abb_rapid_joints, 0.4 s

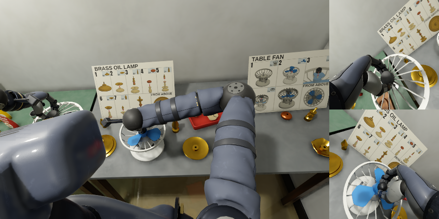R joints 94 16 -105 113 -129 79 -81, 475 34 163, 0 0 -100, 99 12 0, 19, tips 16 29 124, 24 62 125, 7 64 126, -10 40 60, -21 40 54. L joints 6 110 -4 126 83 -50 44, 450 370 287, 0 0 -100, -100 0 0, 32, tips 16 -21 124, 24 -68 125, 7 -67 125, -10 -43 56, -22 -42 51. Torso joints 676. Camera 28 -159 820, 64 12 -76, 8 -99 -8
T_ROB_R: MoveAbsJ [94.0,15.7,-104.6,113.3,-129.5,78.8,-81.1], vmax, fine, tool0;
T_ROB_R: g_MoveTo 19.3;
T_ROB_R: Set_thumb [15.6,28.7,124.1];
T_ROB_R: Set_index [24.1,62.3,125.3];
T_ROB_R: Set_middle [6.8,63.7,125.7];
T_ROB_R: Set_ring [-9.9,40.0,60.3];
T_ROB_R: Set_little [-20.6,39.5,54.4];
T_ROB_L: MoveAbsJ [6.1,110.4,-4.4,126.2,82.8,-50.2,44.0], vmax, fine, tool0;
T_ROB_L: g_MoveTo 32.0;
T_ROB_L: Set_thumb [16.1,-20.8,124.4];
T_ROB_L: Set_index [24.3,-68.2,125.5];
T_ROB_L: Set_middle [6.8,-67.5,125.2];
T_ROB_L: Set_ring [-9.9,-42.6,55.8];
T_ROB_L: Set_little [-21.9,-42.0,50.8];
Set_torso [676.2];

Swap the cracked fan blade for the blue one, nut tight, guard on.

T_ROB_R: MoveAbsJ [93.5,0.4,-103.0,96.8,-111.7,105.0,-40.8], vmax, fine, tool0;
T_ROB_R: g_MoveTo 4.6;
T_ROB_R: Set_thumb [16.2,42.2,120.1];
T_ROB_R: Set_index [22.8,56.1,123.6];
T_ROB_R: Set_middle [6.4,55.7,122.5];
T_ROB_R: Set_ring [-9.9,41.0,56.9];
T_ROB_R: Set_little [-20.7,39.7,52.7];
T_ROB_L: MoveAbsJ [6.6,110.6,-4.4,126.1,83.5,-50.4,43.6], vmax, fine, tool0;
T_ROB_L: g_MoveTo 17.3;
T_ROB_L: Set_thumb [20.2,-56.7,111.5];
T_ROB_L: Set_index [20.8,-48.3,118.8];
T_ROB_L: Set_middle [6.1,-51.8,119.0];
T_ROB_L: Set_ring [-10.1,-42.1,56.3];
T_ROB_L: Set_little [-21.5,-42.0,50.8];
Set_torso [673.3];
